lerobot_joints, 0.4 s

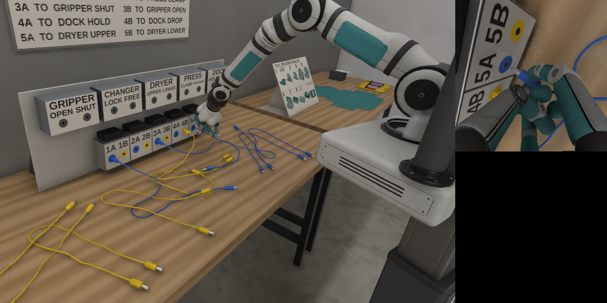R joints -13 61 78 -40 12 -114, 799 142 68, 53 -1 -85, -82 25 -52, 29, tips 0 29 99, 9 -7 145, 16 22 108, -10 7 146, 14 5 119. Torso joints 784. Base. Camera -252 791 593, 71 -54 -45, -57 -82 9
{"j1.pos": -13.3, "j2.pos": 61.5, "j3.pos": 78.1, "j4.pos": -40.5, "j5.pos": 11.8, "j6.pos": -114.4, "grip.pos": 19, "thumb_x.pos": 0.0, "thumb_y.pos": 28.6, "thumb_z.pos": 98.5, "index_x.pos": 9.3, "index_y.pos": -7.1, "index_z.pos": 145.4, "middle_x.pos": 15.7, "middle_y.pos": 22.1, "middle_z.pos": 108.0, "ring_x.pos": -10.3, "ring_y.pos": 6.8, "ring_z.pos": 146.1, "little_x.pos": 14.3, "little_y.pos": 4.7, "little_z.pos": 118.6, "t1.pos": 784.1, "forward.pos": 0.0, "left.pos": 0.0, "turn_left.pos": 0.0}

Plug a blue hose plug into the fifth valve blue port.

{"j1.pos": -13.2, "j2.pos": 62.1, "j3.pos": 76.3, "j4.pos": -34.6, "j5.pos": 13.6, "j6.pos": -121.1, "grip.pos": 16, "thumb_x.pos": 0.0, "thumb_y.pos": 27.9, "thumb_z.pos": 100.4, "index_x.pos": -6.7, "index_y.pos": 2.9, "index_z.pos": 133.4, "middle_x.pos": 15.6, "middle_y.pos": 22.2, "middle_z.pos": 108.2, "ring_x.pos": 4.9, "ring_y.pos": -5.0, "ring_z.pos": 134.3, "little_x.pos": 15.6, "little_y.pos": 5.4, "little_z.pos": 116.4, "t1.pos": 784.1, "forward.pos": 0.0, "left.pos": 0.0, "turn_left.pos": 0.0}
